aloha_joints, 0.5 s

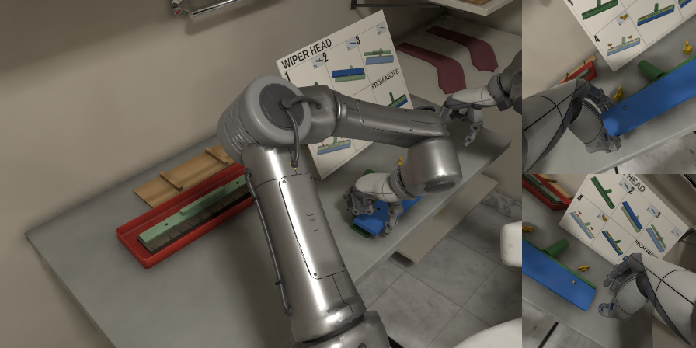R joints 64 63 -32 111 79 -84 26, 661 -254 92, 0 0 -100, 86 51 0, 34, tips 14 26 134, 25 76 136, 7 76 135, -11 43 71. L joints 124 39 -100 109 -90 84 -56, 511 17 38, 0 -2 -100, -85 -53 1, 56, tips 13 -14 134, 26 -86 136, 8 -86 135, -11 -47 60. Torso joints 445. Base. Camera -143 410 752, 76 -18 -63, -25 -97 -2
[2.168, 0.675, -1.737, 1.902, -1.574, 1.468, -0.984, 0.54, 0.013, -0.014, 0.134, 0.026, -0.086, 0.136, 0.008, -0.086, 0.135, -0.011, -0.047, 0.060, 1.111, 1.108, -0.554, 1.937, 1.374, -1.470, 0.446, 0.33, 0.014, 0.026, 0.134, 0.025, 0.076, 0.136, 0.007, 0.076, 0.135, -0.011, 0.043, 0.071, 0.445, 0.000, 0.000, 0.000]

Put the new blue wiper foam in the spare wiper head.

[2.171, 0.678, -1.733, 1.899, -1.569, 1.470, -0.991, 0.63, 0.012, -0.011, 0.134, 0.026, -0.091, 0.136, 0.007, -0.093, 0.135, -0.011, -0.044, 0.071, 1.111, 1.108, -0.553, 1.937, 1.374, -1.470, 0.446, 0.33, 0.014, 0.026, 0.134, 0.025, 0.076, 0.136, 0.007, 0.076, 0.135, -0.011, 0.044, 0.071, 0.445, 0.000, 0.000, 0.000]
